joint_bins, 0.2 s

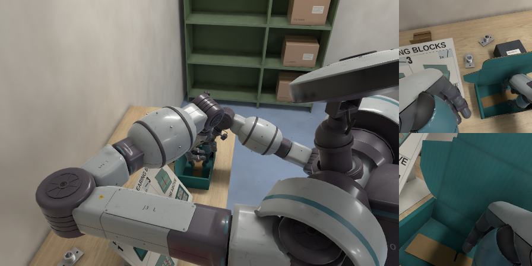R joints 35 33 -12 105 54 -77 -10, 660 -240 40, -10 13 -99, 83 55 -1, 17, tips 21 32 153, 23 84 155, 9 54 93. L joints 109 28 -89 126 74 -86 146, 516 -114 276, -19 -54 -82, -68 -52 51, 28, tips 21 -34 153, 29 -83 154, 5 -82 155. Torso joints 501. Base. Camera 8 563 1018, 49 -62 -61, -79 -62 -1

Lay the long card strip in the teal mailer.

131 126 129 119 139 124 125 37 128 128 128 128 128 128 128 128 128 128 128 128 128 128 128 128 61 128 128 128 128 128 128 128 128 128 128 128 128 128
